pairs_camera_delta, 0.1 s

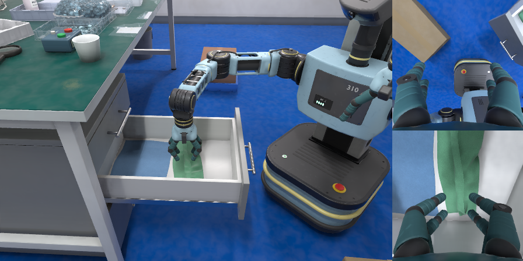R -38 83 969, 1 79 61, 100 -2 1, 40, tips 19 -28 131, 19 28 131, -19 28 131, -19 -28 131. L 404 -12 610, 1 80 60, -67 -44 60, 112, tips 19 66 131, 19 -66 131, -19 -66 131, -19 66 131. Camera 1059, 0 -80 -60

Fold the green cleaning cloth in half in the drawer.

R: position x=+19 y=+44 z=-22 rotation rx=-0.5 ry=-2.0 rz=-1.5 grip=+1 thumb thumb_x=+0 thumb_y=+0 thumb_z=+0 index index_x=+0 index_y=+0 index_z=+0 middle middle_x=+0 middle_y=+0 middle_z=+0 ring ring_x=+0 ring_y=+0 ring_z=+0 | L: position x=+0 y=+0 z=+0 rotation rx=+0.0 ry=+0.0 rz=+0.0
